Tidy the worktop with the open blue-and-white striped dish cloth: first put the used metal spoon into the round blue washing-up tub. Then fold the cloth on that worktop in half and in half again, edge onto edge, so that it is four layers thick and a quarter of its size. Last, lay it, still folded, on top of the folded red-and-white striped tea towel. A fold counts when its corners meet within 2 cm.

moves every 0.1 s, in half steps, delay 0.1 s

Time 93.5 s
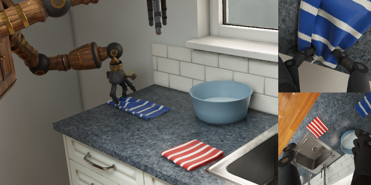C519 R507569602500600500503500600126t500425645i523574647m500574647r477574647e432539572 L461675723500600502452502412043t500530645i523398629m500469647r477398630e375625719

Lt500509500m500498500
Lt500507500
hold
Lt500502500m500501500
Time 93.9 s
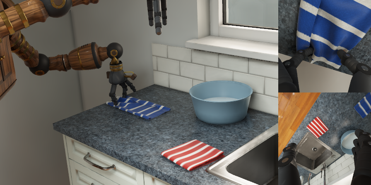C519 R507569602500600500503500600126t500425645i523574647m500574647r477574647e432539572 L461676723500600502452502412055t500539644i523398629m500467646r477397629e375625719

Lt500495500i500502502m500507499r500502502
Lt500490500i500504504m500513498r500506505
Lt500487499i500506505m500516497
Li500506505m500510498r500506505
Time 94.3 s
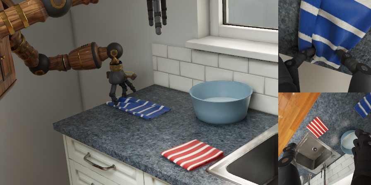C519 R507569602500600500503500600126t500425645i523574647m500574647r477574647e432539572 L461676723500600502452502412043t500535644i523400631m500475645r477400632e375625719

Lt500492499i500506505r500506505
Lt500495500i500507505m500501501r500506505
Lt500498500m500499501
Lt500499501i500501500m500498502r500500499
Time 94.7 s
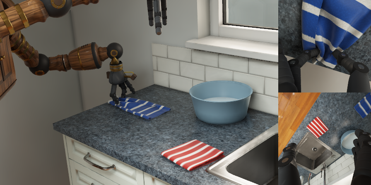C519 R507569603500600500503500600126t500425645i523574647m500574647r477574647e432539572 L461676723500600502452502412027t500526644i523407637m500481644r477407637e375626719

Li500499499r500496497
Lt500500501i500497498m500498501r500494496
L500502500497500501500i500496497r500493495
Li500495497r500494495
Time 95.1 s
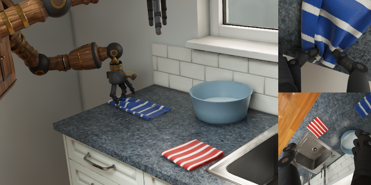C519 R507569602500600500503500600126t500425645i523574647m500574647r477574647e432539572 L461676723500600501452501412029t500526644i523407637m500479646r477405636e375625719

Li500495497
Li500496497r500497497
Li500497497r500499499
Li500497497
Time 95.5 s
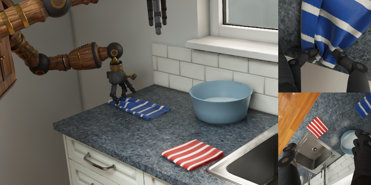C519 R507569602500600500503500600126t500425645i523574647m500574647r477574647e432539572 L461676723500600500452500412029t500526644i523402634m500479646r477401632e375625719

Lt500521501
hold
Lt500520500
hold
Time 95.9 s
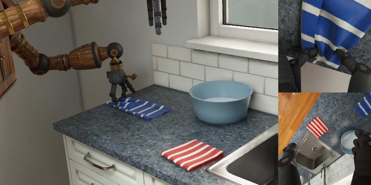C519 R507569602500600500503500600126t500425645i523574647m500574647r477574647e432539572 L461676723500600500452500412042t500539645i523403634m500479646r477400632e375625719

hold
hold
hold
hold
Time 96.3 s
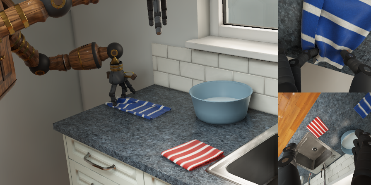C519 R507569602500600500503500600126t500425645i523574647m500574647r477574647e432539572 L461676723500600500452500412049t500546645i523403634m500479646r477400632e375625719

hold
hold
Lt500509501
Lt500501502
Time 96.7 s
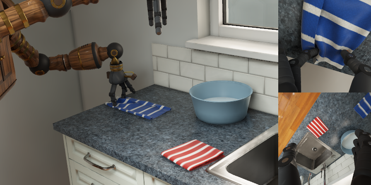C519 R507569602500600500503500600126t500425645i523574647m500574647r477574647e432539572 L461676723500600501452501412050t500547645i523403634m500479646r477400632e375625719

Lt500501502
Lt500501502
Lt500503502
Lt500504501
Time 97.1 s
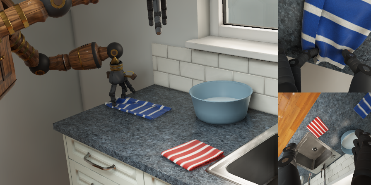C519 R507569602500600500503500600126t500425645i523574647m500574647r477574647e432539572 L461675723500600500452500412053t500550647i523403634m500479646r477400632e375625719

Lt500505501
Lt500506501
Lt500506500
Lt500506500
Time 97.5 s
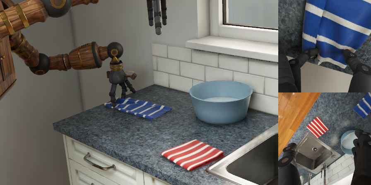C519 R507569602500600500503500600126t500425645i523574647m500574647r477574647e432539572 L461675723500600500452500412058t500554648i523403634m500479646r477400632e376625719

Lt500507500
hold
Lt500506500
Lt500506499
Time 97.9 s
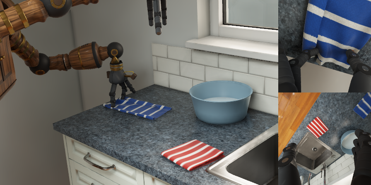C519 R507569602500600500503500600126t500425645i523574647m500574647r477574647e432539572 L461675723500600500452500412064t500561648i523403634m500479646r477400632e376625719

Lt500506499
Lt500506499
Lt500505499
Lt500505499
